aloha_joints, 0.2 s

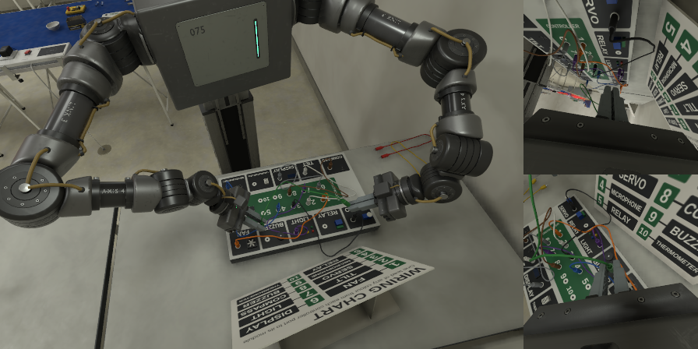R joints 83 33 -122 123 -13 -36 -87, 462 -62 132, 37 58 -73, 84 -54 0, 11. L joints 81 36 -99 73 -62 46 16, 525 186 167, -34 -69 -64, 90 -44 0, 2. Torso joints 794. Base. Camera 774 -129 831, -55 15 -82, 36 93 -6
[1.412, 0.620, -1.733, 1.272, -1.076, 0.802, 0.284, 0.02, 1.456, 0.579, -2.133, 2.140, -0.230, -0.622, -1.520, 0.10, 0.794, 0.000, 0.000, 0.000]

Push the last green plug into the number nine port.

[1.411, 0.620, -1.731, 1.275, -1.075, 0.799, 0.288, 0.00, 1.420, 0.518, -2.128, 2.067, -0.211, -0.618, -1.525, 0.00, 0.794, 0.000, 0.000, 0.000]
